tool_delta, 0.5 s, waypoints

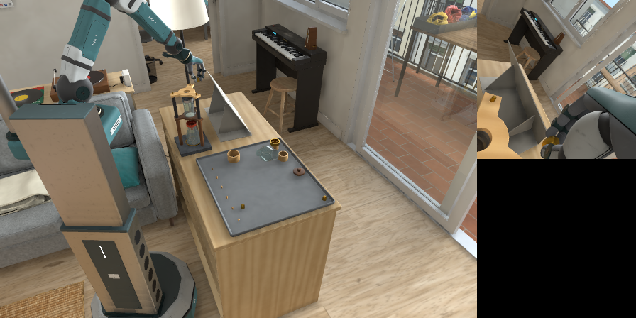R -225 679 1512, 3 100 4, 64 -5 77, 8, tips 15 36 124, 21 59 125, 4 59 125. Base. Camera 1094, -2 62 79, 100 4 0

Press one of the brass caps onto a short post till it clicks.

R599532508499501482492t501519493i500488496m500494497 B500500500
